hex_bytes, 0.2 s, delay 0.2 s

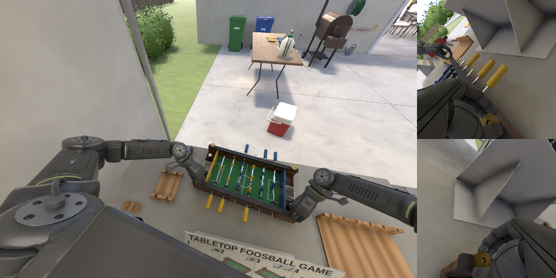R 369 646 148, 0 100 0, -74 0 -67, 18, tips 12 24 104, 19 53 105, 5 54 105, -8 36 47, -18 35 43. L -57 646 298, 0 100 0, -86 0 51, 13, tips 17 -26 104, 21 -50 105, 5 -54 105, -8 -36 47, -19 -35 42. Base. Camera 747, 0 75 66, 100 0 0

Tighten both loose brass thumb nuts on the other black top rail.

8057FE8017FE8028EDFA0800800800800800800800800800800800800800800800800800800800800800FEE800800800800800800800800800800800800800800800800800800
